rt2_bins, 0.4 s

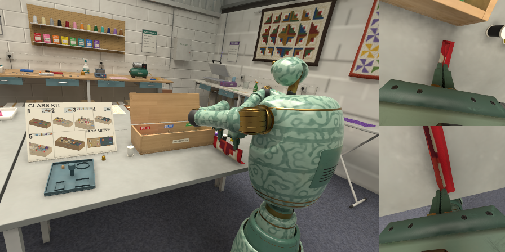R 343 0 893, 0 -10 -99, -3 -99 10, 2. L 492 -5 893, 0 -11 -99, -3 -99 11, 2. Base. Camera -432 895 1368, 78 -54 -31, -54 -83 10

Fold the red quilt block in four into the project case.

0 129 144 111 119 129 128 255 128 144 110 120 128 128 255 128 128 128
